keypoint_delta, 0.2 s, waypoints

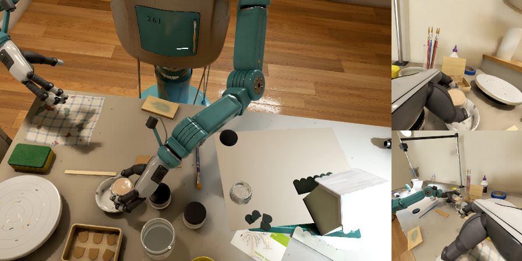R -308 548 503, 69 68 25, 29 6 -96, 96, tips 15 -12 123, 21 106 124, 4 106 125. L -142 659 254, -81 58 -1, 3 7 100, 40, tips 15 -17 124, 21 -68 125, 3 -75 125. Camera 1485, 6 83 55, 100 -8 0

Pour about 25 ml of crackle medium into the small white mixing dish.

R500500500t500500500 L500500500500498486500500515t502471493i499516495m501512497
